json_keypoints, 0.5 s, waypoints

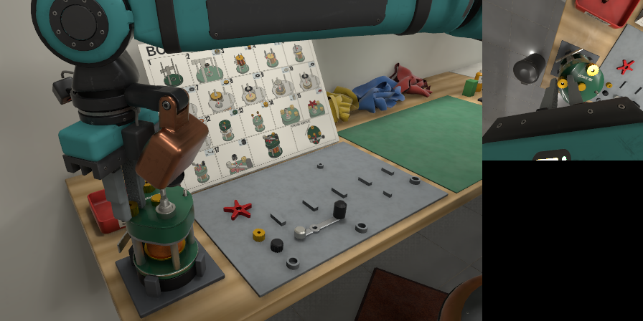R 828 348 136, 0 0 -100, -11 -99 0, 19. Camera 579 667 409, 26 -83 -49, -96 -29 -2
{"arm": {"points": [827.5, 348.3, 256.0, 829.8, 367.6, 136.0, 825.4, 329.2, 135.9]}}

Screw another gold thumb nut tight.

{"arm": {"points": [827.9, 348.6, 256.8, 842.1, 357.4, 136.8, 813.6, 339.3, 136.8]}}
